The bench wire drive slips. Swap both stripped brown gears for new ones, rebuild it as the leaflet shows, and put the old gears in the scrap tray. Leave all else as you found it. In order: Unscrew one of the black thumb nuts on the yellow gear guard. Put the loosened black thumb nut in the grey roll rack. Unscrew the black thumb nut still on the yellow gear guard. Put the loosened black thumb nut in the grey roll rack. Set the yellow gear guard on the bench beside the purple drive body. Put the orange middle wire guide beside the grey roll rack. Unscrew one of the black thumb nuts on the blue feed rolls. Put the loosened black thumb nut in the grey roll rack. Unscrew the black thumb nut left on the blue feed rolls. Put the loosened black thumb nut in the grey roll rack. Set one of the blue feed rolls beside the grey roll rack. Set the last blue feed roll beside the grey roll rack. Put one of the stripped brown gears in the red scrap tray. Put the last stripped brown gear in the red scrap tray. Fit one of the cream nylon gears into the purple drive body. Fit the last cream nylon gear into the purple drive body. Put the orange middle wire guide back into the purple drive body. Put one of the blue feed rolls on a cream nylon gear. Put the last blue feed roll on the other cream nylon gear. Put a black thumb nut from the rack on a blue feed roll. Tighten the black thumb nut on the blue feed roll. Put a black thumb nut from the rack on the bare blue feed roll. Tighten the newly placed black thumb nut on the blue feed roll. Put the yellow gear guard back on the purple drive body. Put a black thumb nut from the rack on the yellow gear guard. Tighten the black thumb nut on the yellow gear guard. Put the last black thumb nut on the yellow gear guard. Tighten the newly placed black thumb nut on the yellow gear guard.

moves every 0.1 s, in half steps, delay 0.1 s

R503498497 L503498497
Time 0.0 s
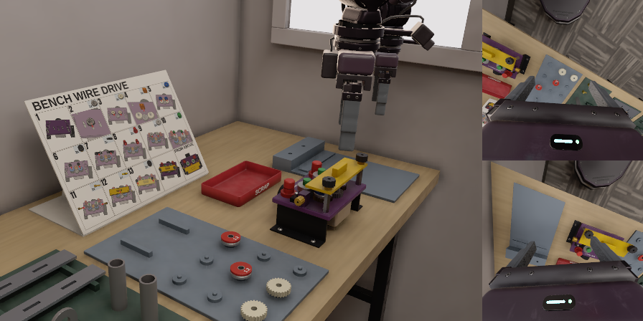C522 R586578531500600500481500402110e660496531 L544560426500600500481500402110e584489363

R503494497 L501494496
R501480496e492482499 L501482496e498486506
R501464498e492464499 L503466497e498468506
R503454497e494454498 L503454497e500458506
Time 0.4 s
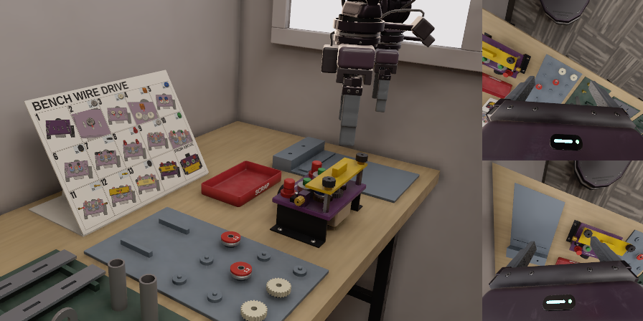C522 R585575531500600500481500402110e660495530 L543557426500600500481500402110e584487363

R503446497e495452496 L503448497e503456510
R503448497e493454495 L503450497e501458509
R503456499e493456497 L501458496e500462506
R503460499e492458499 L501460496e500462506
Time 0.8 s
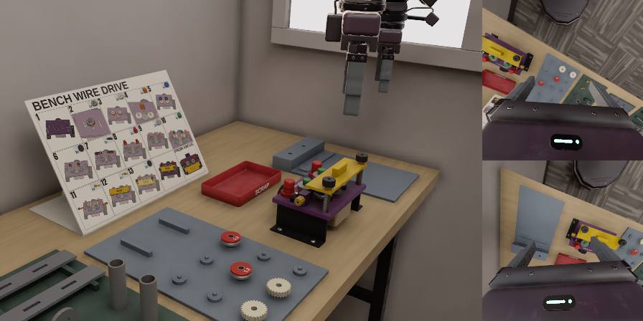C522 R586563531500600500481500402110e660482530 L544545426500600500481500402110e585475363

R501460496e494460500 L501460496e498462506
R501462496e493460501 L503464497e496464505
R503474497e493468501 L503476497e494472504
hold
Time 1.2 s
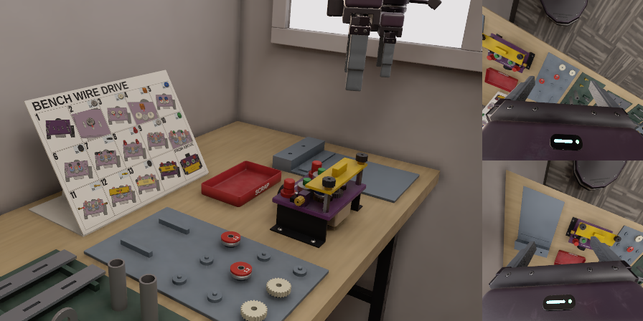C522 R586556531500600500481500402110e660474531 L544538426500600500481500402110e584467363

hold
hold
hold
hold
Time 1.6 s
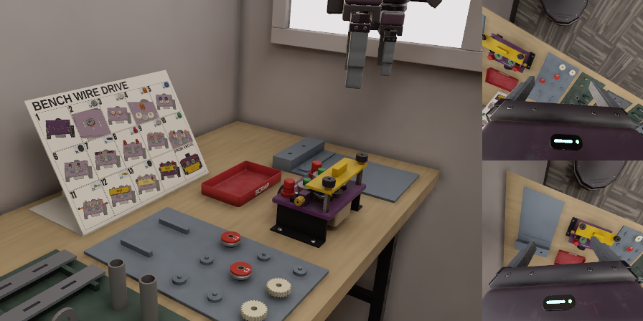C522 R586556531500600500481500402110e660474531 L543538426500600500481500402110e584467363

B501501499
B505507493
B511516483
B519525473
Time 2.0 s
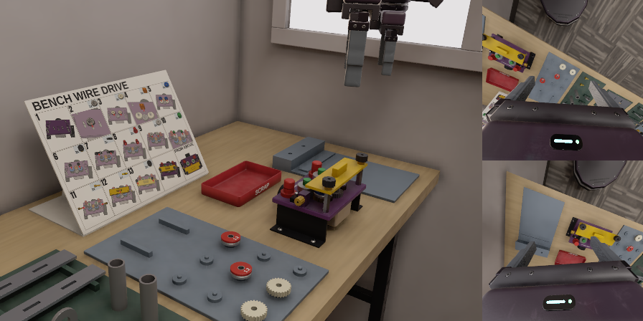C522 R586556531500600500480499402110e660474530 L543538427500600500480500402110e583466363

B526533464
B531540457
B535545452
B538548448
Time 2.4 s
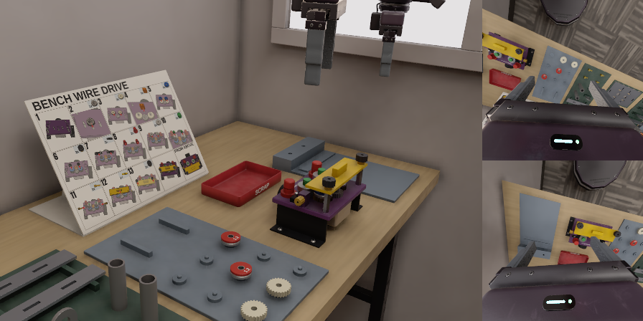C522 R585556527500600500468500405110e658473518 L529538429500600500468500405110e565467360

B539549446
B538548447
B535545451
B532540456
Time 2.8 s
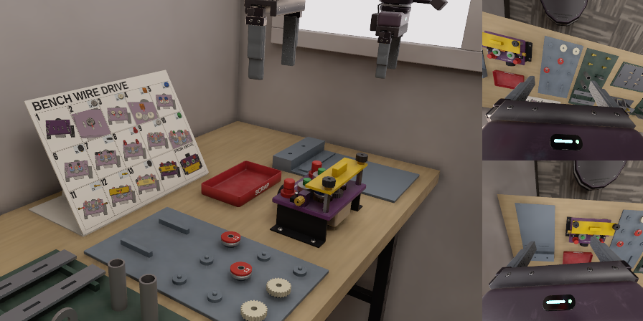C522 R585556522500600500453500412110e656474502 L513538434500600500453500412110e537467362

B527534462
B520527471
B513519480
B506509490
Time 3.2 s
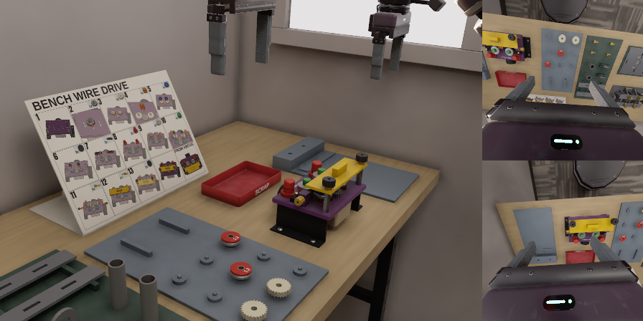C522 R583556519500600500444500417110e652474490 L503538439500600500444500417110e517466365

hold
hold
L504498500
hold
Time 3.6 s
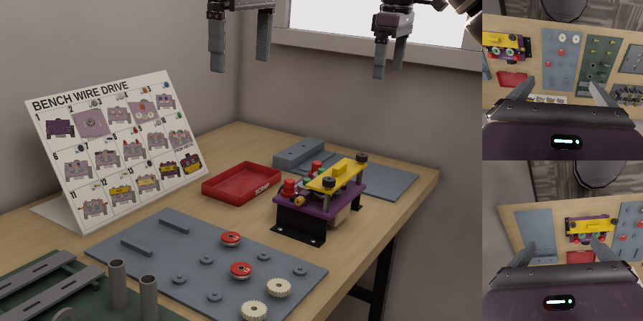C522 R585556519500600500443500418110e652474488 L504538440500600500443500418110e515466365

hold
hold
hold
hold
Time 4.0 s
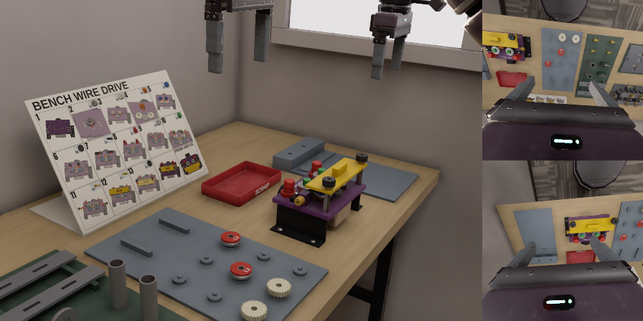C522 R584556519500600500443500418110e651474488 L503538440500600500443500418110e515466365

hold
L483502484502496501500e500494494
L456506470503492499500e500486478
L444508456503490499500e498484467
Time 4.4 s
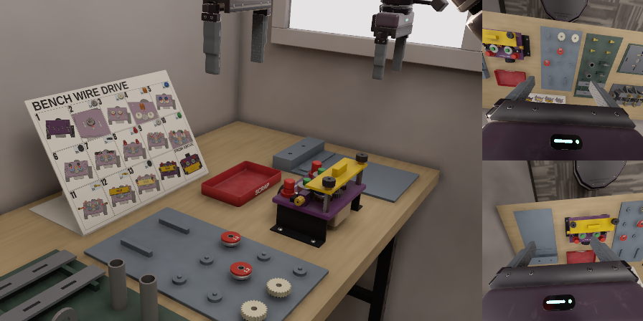C522 R585556519500600500443500418110e652474488 L500539438500600500445500417110e514466364

L442510447503490499500e493488463
L439514441503488497500e486500460
L436518440503486497500e478510459
L438524434503486497500e468520455
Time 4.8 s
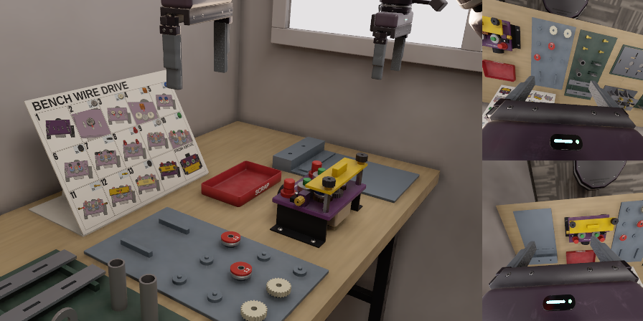C522 R584556518500600500443500418110e651474488 L486542427502600502452503412110e512463354

L441528427503486497500e464528449
L445534422501484496500e470528447
L451538422502486494500e473528448
L459540425502486494500e477528450
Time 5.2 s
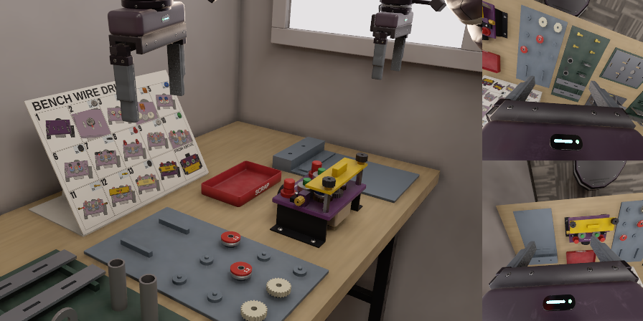C522 R584556519500600500443500418110e651474488 L473549411504600505463506407110e506468342

L466540428502486494500e483526452
L474538431502488494500e486526454
L481534434502490494500e489524457
L484530442502492494500
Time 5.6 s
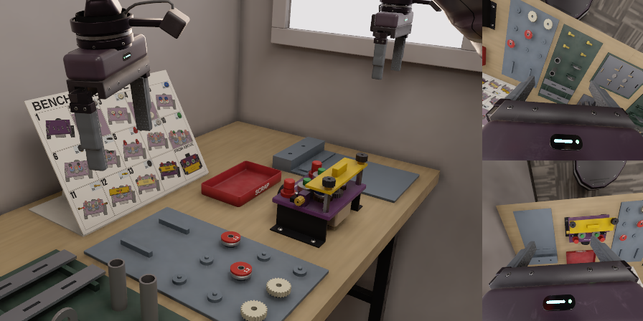C522 R584556519500600500443500418110e652474488 L466558396508599508473510404110e501474329

L489526457502492494500
L495516474
hold
hold
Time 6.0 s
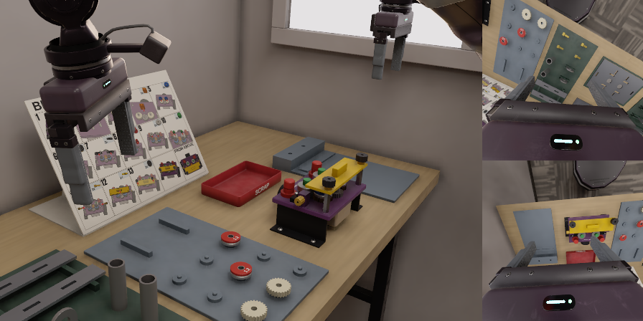C522 R584556518500600500443500418110e651474488 L464563388511599509477512403110e500478322

hold
hold
hold
L502496494
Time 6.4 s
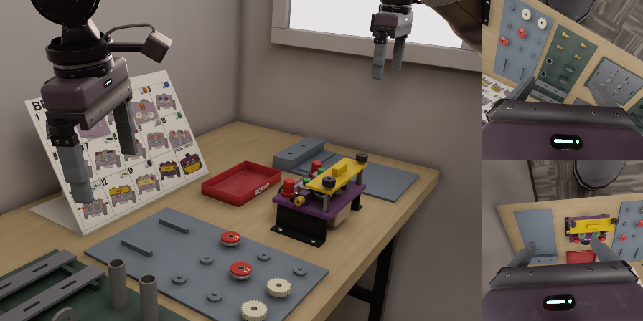C522 R584556519500600500443500418110e651474488 L464562388511599509477511403110e500478322

hold
L501498496
hold
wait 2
R503498497
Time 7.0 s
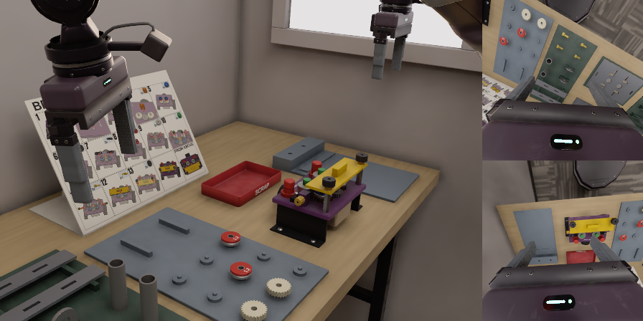C522 R584556519500600500443500418110e651474488 L464562388511599509477511403110e500478321

R509500499499504502500
R512502503499506502500
R516502504499508502500e507502499
R522504504499510504500e514504497
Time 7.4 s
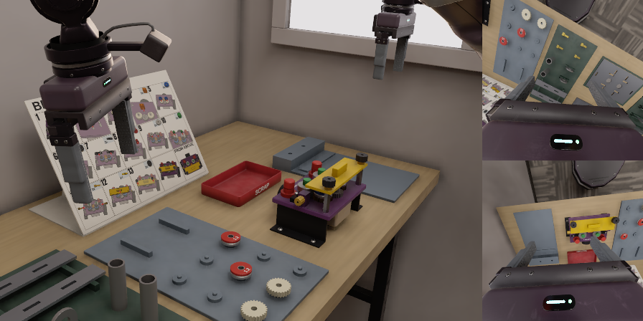C522 R585556519499600499441499420110e653475488 L464562388511599509477511403110e500478321

R525506503498510506500e519510497
R525508503498512506500e520514497
R525510501496514505500e522516498
R526514500495516507500e524518499
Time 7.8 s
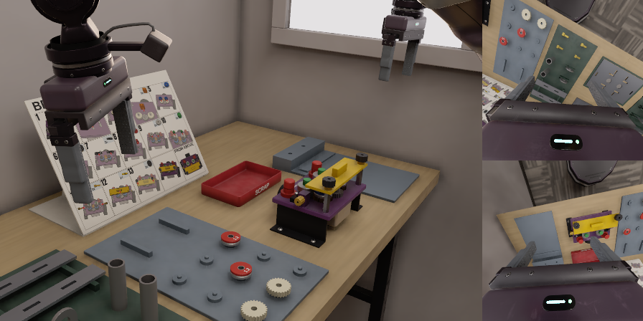C522 R591558521494600497433494426110e660478487 L464562388511599509477511403110e501478321

R524520494493516508500e528526500
R521524491493514508500e528530500
R518528488493514508500e525534501
R511530483490514509500e523538503
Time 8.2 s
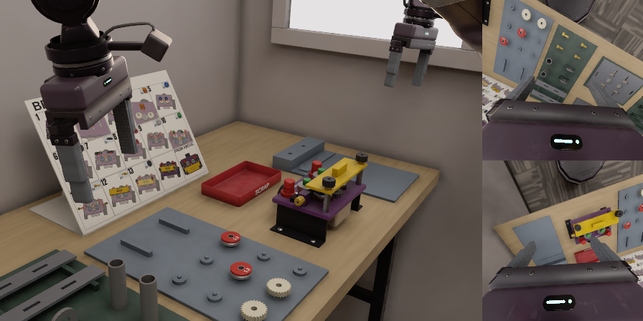C522 R595563520488599493426487434110e666484487 L464562388511599509477511403110e500478321

R505534476487514510500e520542504
R497538471486512509500e517548507
R486538464486510509500e511556511
R478538459486506509500e506560513
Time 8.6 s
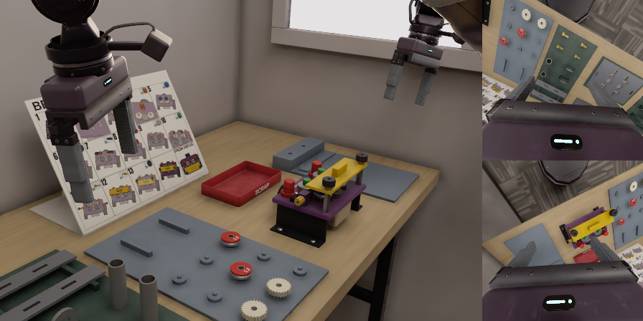C522 R595571515480597484421475444110e671493487 L464562388511599509477511403110e500478322

R469538453486504509500e501558513
R459536447486502509500e493562517
R450530441486498509500e483564521
R445526437486496507500e474556522
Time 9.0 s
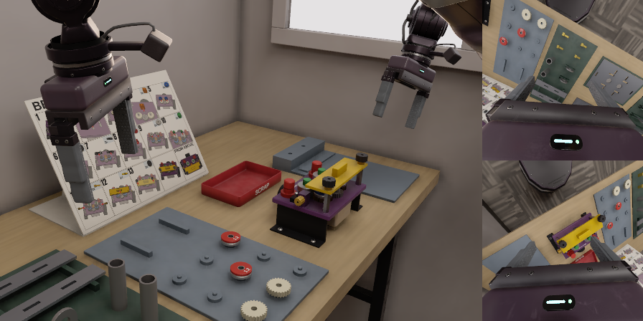C522 R586580505473593474422463450110e672505489 L464562388511599509477511403110e500478322

R442522434489492506500e467552523
R441518431490490504500e460548525
R441510431492488503500e454536525 Le497506503
R443504432495486502500e447528524
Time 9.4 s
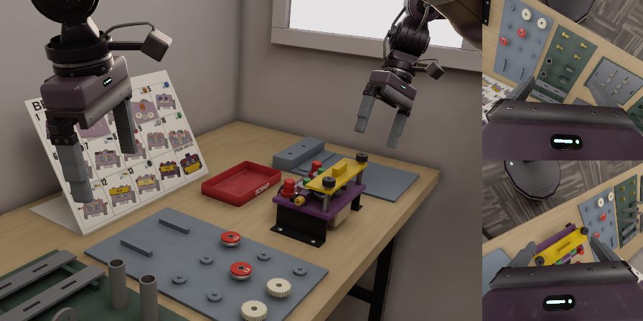C522 R573585491471589464427455449110e666516494 L464562388511599509477511403110e500478322

R445502428497484501500e440522526
R451500433500484500500e438506525
R459498441503484499500e440498521
R468498446505482498500e439494519
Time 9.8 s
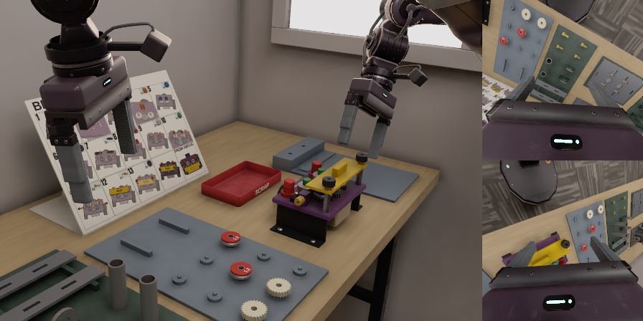C522 R562586476476588459434454441110e654519499 L464562388511599509477511403110e500478321

R474498453509482495500e435486517
R479498461513484494500e439474512
R484496470515486495500e444470512
R490496477515488495500e449468508
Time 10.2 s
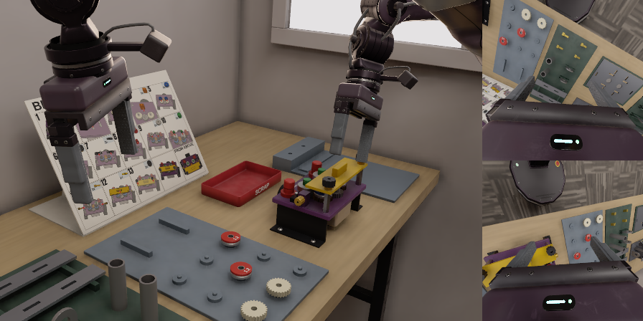C522 R556586467484592464441462429110e641516502 L464562388511599509477511403110e500479321

R497498486516490493500e452464502
R500498494517490494500e455456499
R502498501517492494500e457458496
R504496506517494494500e465462497
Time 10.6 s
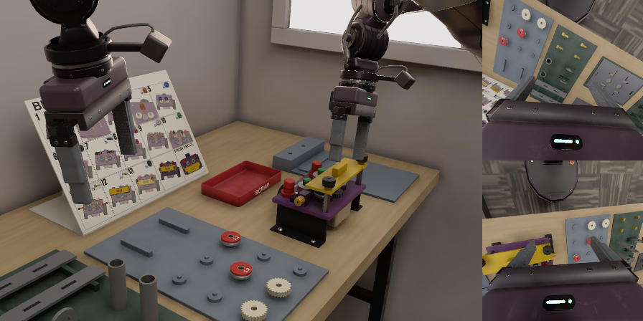C522 R554585464491596475445474420110e632507503 L464562388511599509477511403110e500479321

R506496511517494494500e466460493
R507496514517496494500e471460493
R509494516517498496500e476464490
R509494516515498495500e480468492
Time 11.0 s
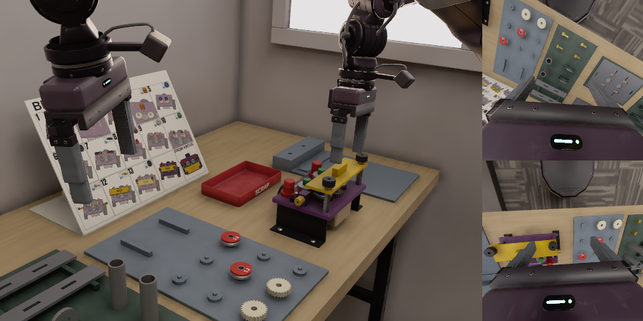C522 R555585467497599488447488416110e625499502 L464562388511599509477511403110e500478321

R509494516512498496500e480472490
R507494514512498498500e484476491
R506496511510500497500e487484495
R505496509507500499500e490484494
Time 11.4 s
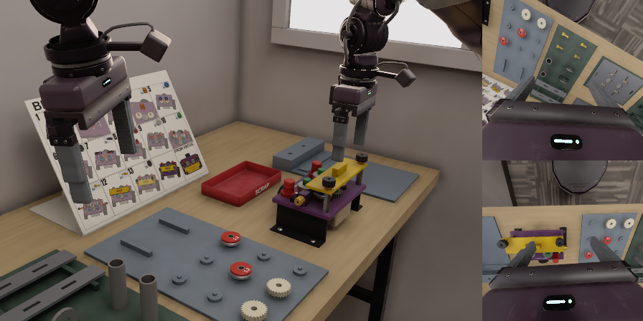C522 R557584471499600497448497415110e623492500 L464562388511599509477511403110e500478321

R504496506504500500500
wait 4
R503498499
hold
hold
R488504508500506500460
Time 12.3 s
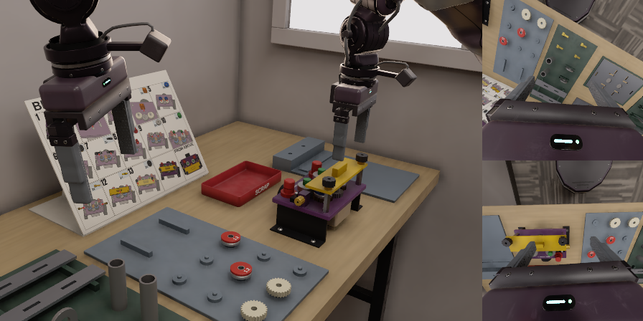C522 R557583472500600500448500415110e622490499 L464562388511599509477511403110e500478321

R474514517500514500460
R470538520500520500460
R475560520500524500500
R486558514500518500460
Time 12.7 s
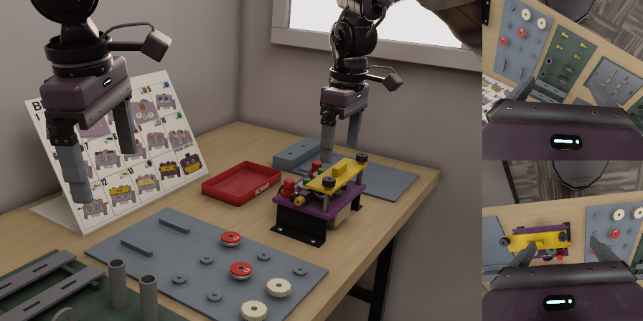C522 R552588475500600500440500420100e617492499 L464562388511599509477511403110e500478321

R498544506500510500460
R504522500501504503463e490504498
Re494498498
R503498499
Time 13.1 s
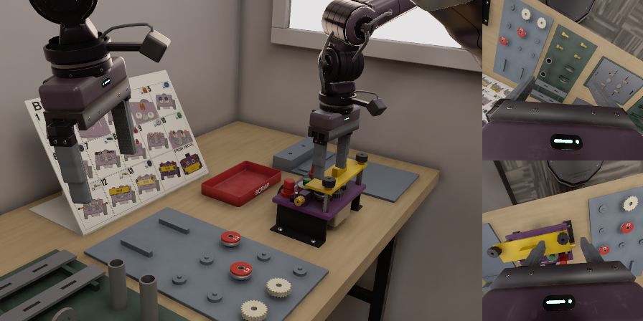C522 R550598477500600500433500426057e614496500 L464562388511599509477511403110e500478321

hold
hold
hold
hold
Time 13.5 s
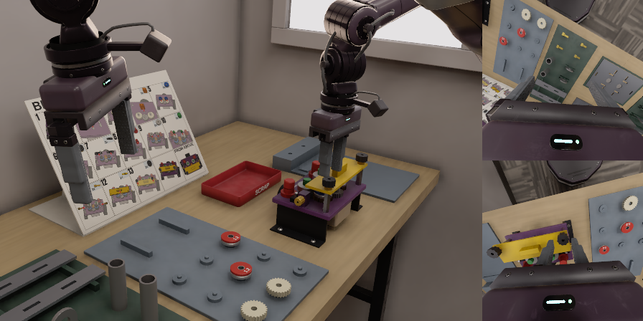C522 R550598477500600500433500426034e614496500 L464562388511599509477511403110e500478321

hold
R501508496500510500500
R501518498498516499500e488522502
R502522501498510499500e492528503
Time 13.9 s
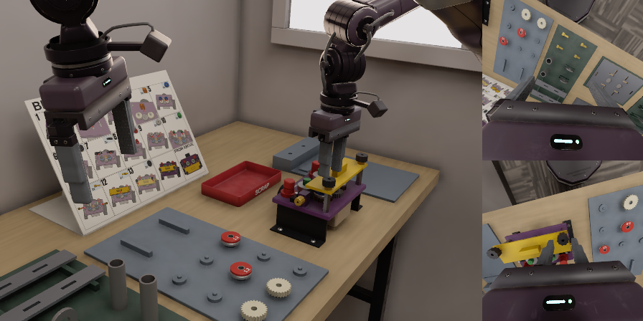C522 R550599477500600500429500429034e613498500 L464562388511599509477511403110e500478321

R502518501500504500500e495522502
R503512499e495516502
R503506497e492506499
Re494504500
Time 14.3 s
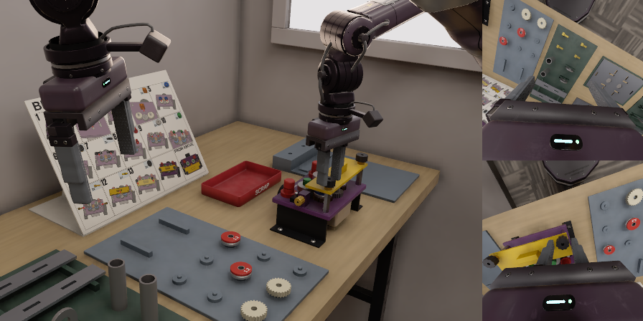C522 R550603477500600499427500432034e613501501 L464562388511599509477511403110e500478321

hold
hold
hold
R503500499500498500486
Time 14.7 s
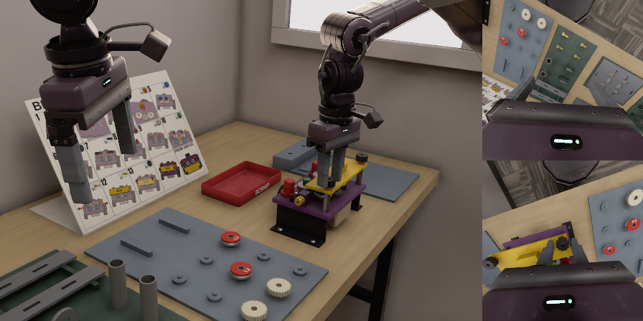C522 R550603477500600499427500432034e613502501 L464562388511599509477511403110e500478321

R503498499500496500500
R503498499502492501500
R503500499502482501500
R503500497500444500500
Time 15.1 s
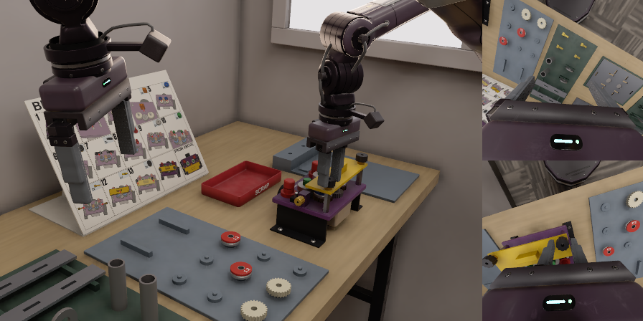C522 R550603477500600500429500429026e613502501 L464562388511599509477511403110e500478321

R503502497500406500500e488482493
R503502499500388500500
R503502499501386498500
R503502499501386498500e490500498
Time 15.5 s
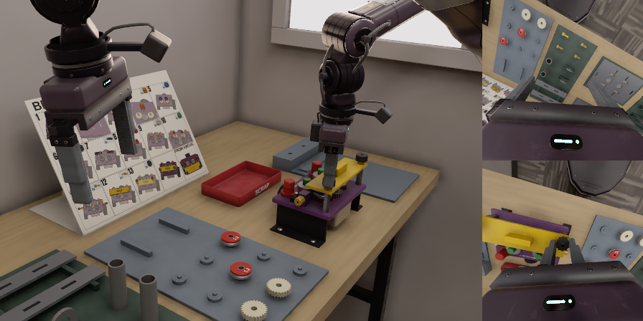C522 R550603477500600500484500401026e612499500 L464562388511599509477511403110e500479321

R503502499500386500500
R503502499500386500500e497506501
R503502499500384500500
R501500498500386500500
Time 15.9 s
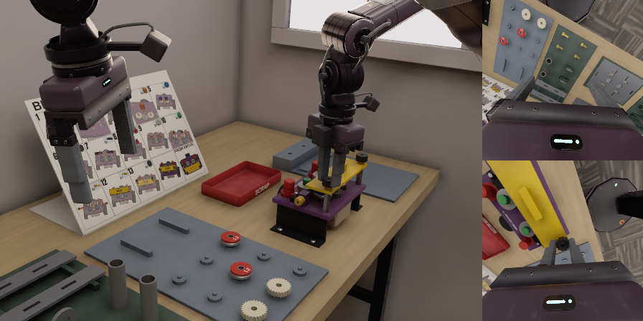C522 R550603477500600500574500432026e612498500 L464562388511599509477511403110e500478321

R501500498500386500500e496504500
R501500496500386500500
R501500496500386500500e493500497
R501500496500386500500
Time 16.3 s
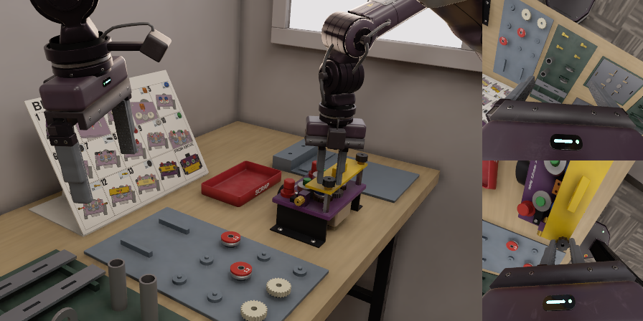C522 R550603477500600500600500503026e611498500 L464562388511599509477511403110e500478321

R501502496500386500500e496504500
R503502499500384500500e496508500
R503502499500386500500
R503502499500386500500e497508501
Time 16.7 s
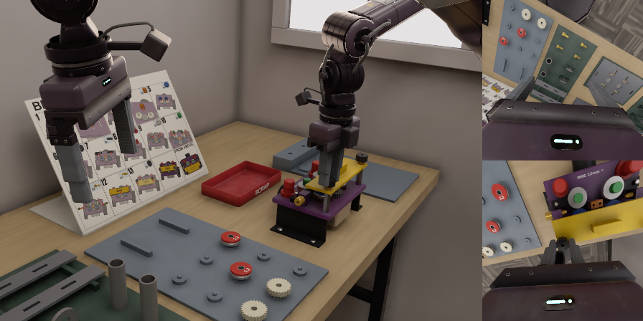C522 R550603477500600500561500579026e612498500 L464562388511599509477511403110e500478321

R503502499500386500500
R503502497500386500500
R503502497500386500500e496508500
R503502499500386500500
